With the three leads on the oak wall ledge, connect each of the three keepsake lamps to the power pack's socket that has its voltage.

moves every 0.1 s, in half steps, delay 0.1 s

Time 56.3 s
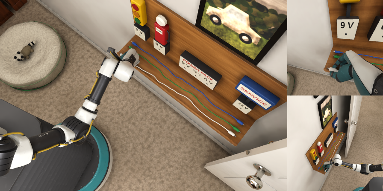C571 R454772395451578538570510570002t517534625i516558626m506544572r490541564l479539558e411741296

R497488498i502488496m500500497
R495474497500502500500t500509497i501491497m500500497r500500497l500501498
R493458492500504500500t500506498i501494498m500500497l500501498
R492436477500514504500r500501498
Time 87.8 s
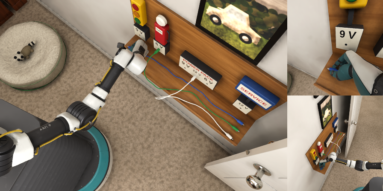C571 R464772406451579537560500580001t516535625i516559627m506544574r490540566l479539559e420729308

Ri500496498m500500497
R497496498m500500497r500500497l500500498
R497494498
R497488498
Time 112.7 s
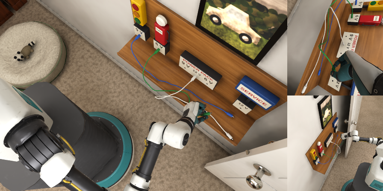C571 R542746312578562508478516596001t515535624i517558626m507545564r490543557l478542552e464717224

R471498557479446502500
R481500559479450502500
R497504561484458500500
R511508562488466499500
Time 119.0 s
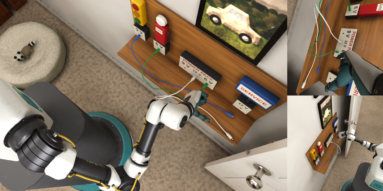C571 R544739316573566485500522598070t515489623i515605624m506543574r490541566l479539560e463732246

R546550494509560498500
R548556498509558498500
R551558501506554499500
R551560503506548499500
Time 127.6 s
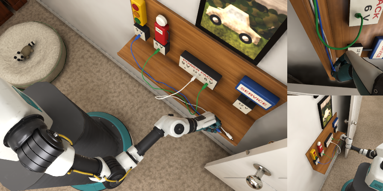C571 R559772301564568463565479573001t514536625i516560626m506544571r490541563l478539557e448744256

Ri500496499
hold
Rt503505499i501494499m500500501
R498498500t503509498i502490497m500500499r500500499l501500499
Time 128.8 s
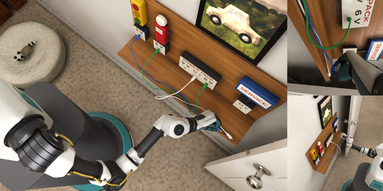C571 R557763302566567466560481578001t515536625i516559626m507544566r491541559l479540554e449743251

R461422518480448500500t501509497i501492497
R458426523477446501500t501510497i501490497r500501499l500501499
R456434531477446501500t501511497i501489497m500501499r500501498
R450446542479446502500t502512496i502488496m500501498l500501498
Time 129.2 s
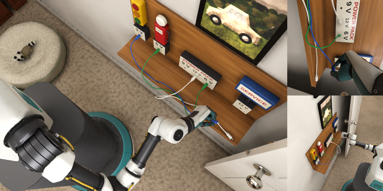C571 R550748306576563481529494596000t515536625i516559626m507544566r490542559l479540553e455734236

R443454553479446502500t502513496i502487496r500501498
R439468564479448502500i502486495m500500498
R432480575479448502500
R428490584479448502500m500500499
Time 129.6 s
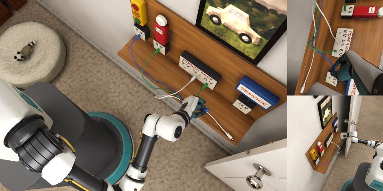C571 R540739316579561500493509599000t515537625i516559626m507545564r490543557l478541552e460727232

R425492588479448502500
R427494588477448501500
R429494589480448500500
R444504584482454500500
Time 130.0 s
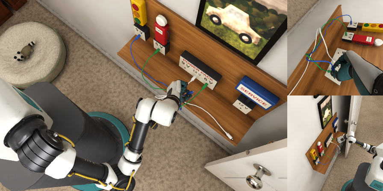C571 R524738336574564521454525585000t515536625i516559626m507545563r490543556l478541551e456740259

R462514578484460500500
R483524566487470501500
R501528551492480500500
R511532541496488501500
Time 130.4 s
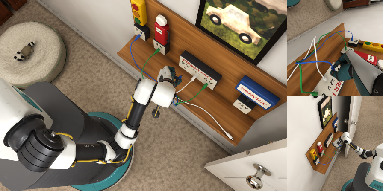C571 R517742352567567533434532568000t515536625i516559626m507545563r490543556l478541551e453743280

R513530536496492501500t501512496i502488496l500500499
R510524529498494500500t501509497i501492497
R506514520498496500500t501507498i501493498m500500501r500500501l501500501
Ri501494498m500500502r500499502
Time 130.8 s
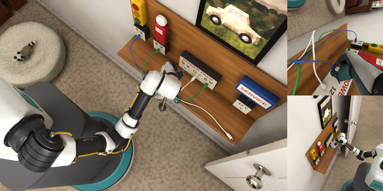C571 R520748358565568535430534564001t515536625i516559626m507545563r490543556l478542551e453742286

Rm500499503l501499502
Ri501493498r500499502l500499502
hold
hold
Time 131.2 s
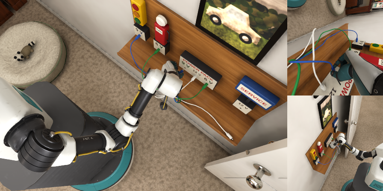C571 R520749359564568535430534563001t515536625i516560626m507544566r490542559l478540554e453741287

R498498502
hold
hold
hold
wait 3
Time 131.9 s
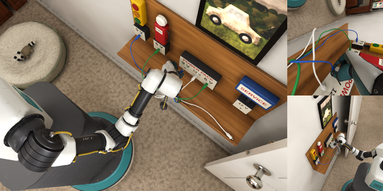C571 R520749359564568535430534563001t515536625i516560626m507544566r490542559l478540554e453741287

hold
hold
hold
hold
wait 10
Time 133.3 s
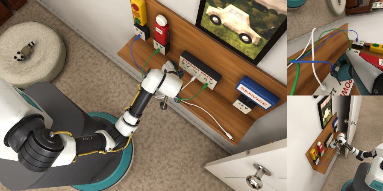C571 R520749359564568535430534563001t515536625i516560626m507544566r490542559l478540554e453741287

hold
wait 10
R499496504500500498500t501508498i501492498m500500501
R502498509500502498500
R504498511t501509498m500501500r500500499
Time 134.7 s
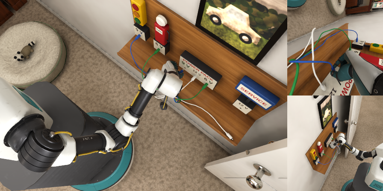C571 R521749359565568535430534563001t515536625i516560626m507544566r490542559l478540554e452741287

R506496510t501509497l501500499
R506496510m500500499
R504496509
R504496509
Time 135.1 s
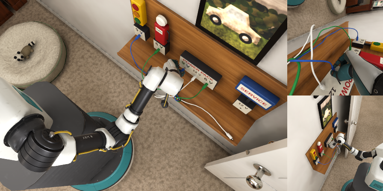C571 R522749361565568535431534564000t515537625i515560626m507544566r490542558l479540553e453741290

R506496510t500509497i502490497m500500499r500501499l500501500
Rt500511496i502488496m500501498l500501499
Rt499512496i502487496r500501498
Rt499513496i502485495m500501498l500501499
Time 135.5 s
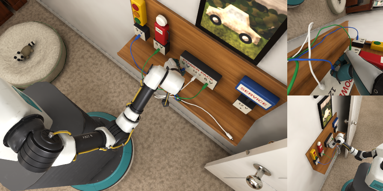C571 R523749362565568534431534564000t517537624i516559626m507545565r490543558l479541552e453740291

Rt499515495i502484495
Rt499516495i503484494
Rt500522491i504478491
R503496507t500523491i504476490
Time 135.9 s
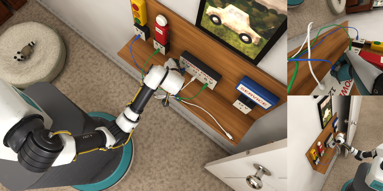C571 R523749362565568534431534563000t517537624i516559626m507545563r490543557l478542551e453740291

R505496507t500524490
Rl500500499
R504496509
Ri501476489
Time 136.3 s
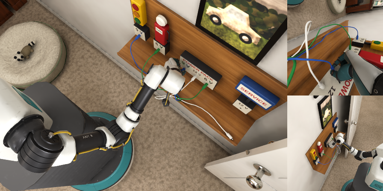C571 R523749362565568534431534564000t517537624i519559626m507545563r490543556l478542551e454740291

R506498510
R506498510
R506498510
hold
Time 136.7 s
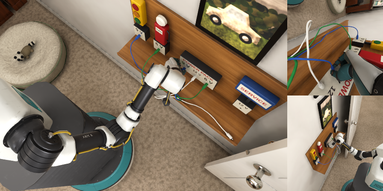C571 R524749363565568534431534563000t517537624i517559626m507545563r490543556l478542551e454739292

R503496507
hold
hold
R499496504
R498496500t500518493i502482493
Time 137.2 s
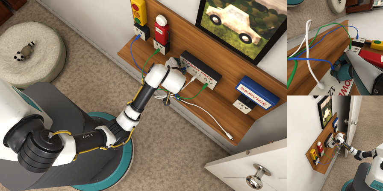C571 R524749363565568534431534563000t517537624i517559626m507545563r490543556l478542551e454739292

R496496499t500506498i500494498
R494496499t500499500i500501500
R494494499t500497500i500503500
R493492496t500495500i500505500
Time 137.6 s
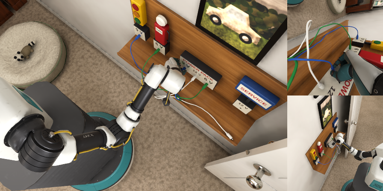C571 R523749363565568535431534564003t516535625i516561626m507545563r490543556l478542551e454740292

R487488493t500489499i499510499m500498503r500499502l500498504
R480480487t500491500i499507500m500499503r500498506l500499503
R468462477502504500500t499494500m500498507r500499504l501498506
R462448461504510499500i499500500m499499507r500499503
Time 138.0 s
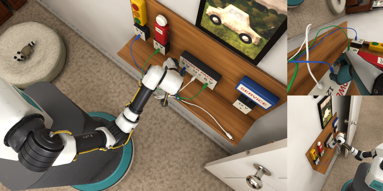C571 R521746361565567535431534564015t516526624i516569626m507544566r490541560l478541554e453740291

R481450438506528499500t499500500m499500506r500500502l500500503
R510462420510544500500m500500502l500500502
R530472410513554499500m500500502r500500502l500500502
R538478410513556499500t500501500i500498500m500500502r500499504l501499502
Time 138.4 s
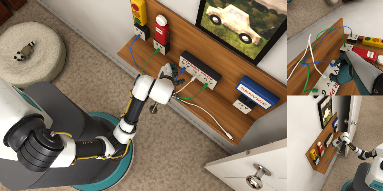C571 R521737345573565520451529582015t515525624i515569626m506543572r490541563l478540558e453743275

R541482415513558499500t501506499i501493499m500501501r500499502
R543488419513558497500t500501500i500498500m500501501r500500502
R548498425513558497500t500506499i500493498
R553508430513558497500t499499500i499502500
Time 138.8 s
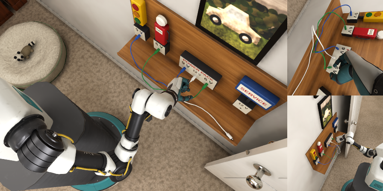C571 R530736327577564496488521597011t515528624i515564625m506544574r490540566l479539559e455741259

R558522435513558499500
R563532440513558499500t500498501
R567544445513558497500
R573550447513558497500
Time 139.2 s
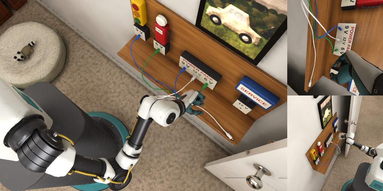C571 R541741315572565475522513597012t515528624i515566625m506544574r490540566l479539559e454741254

R572554451513558497500
R574554451513558497500
R573556457511554498500
R572558463509548498500
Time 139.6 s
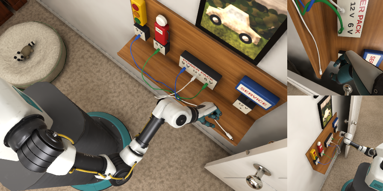C571 R558754302556568452562504578012t515528625i515566625m506544574r490540566l479539559e456741261

R560558480507536497500
R546554496504522499500
R530540505502512498500
R517526506502506498500
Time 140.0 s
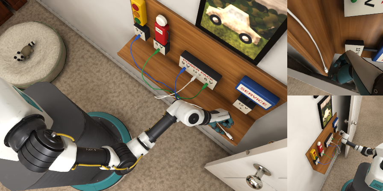C571 R567764299547569445575501566012t515528625i515566625m506544574r490540566l479539559e459739268

R507512504
R502502502500500500500
hold
hold
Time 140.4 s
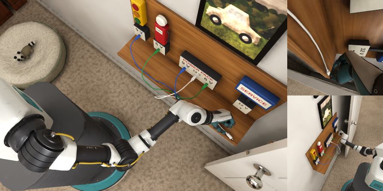C571 R569767300546569445576500565012t515528625i515566625m506544574r490540566l479539559e460739272

hold
R507500489500504500500
R515506479500508500500
R518512475500508500500
R514516483
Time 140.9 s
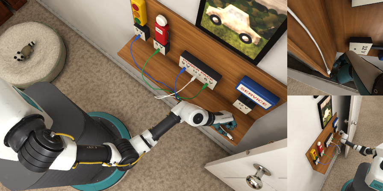C571 R571768297544569443579501561012t515528625i515566625m506544574r490540566l479539559e462737272

R510514492500502498500
R508508502
R508504508
R508502508
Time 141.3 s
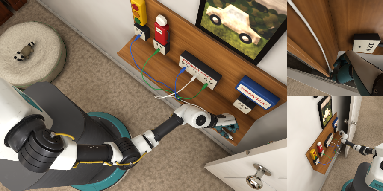C571 R574771297544569443579500561012t515528625i515566625m506544574r490540566l479539559e463736274

R507502508
R503504505
R502506502
R498504500
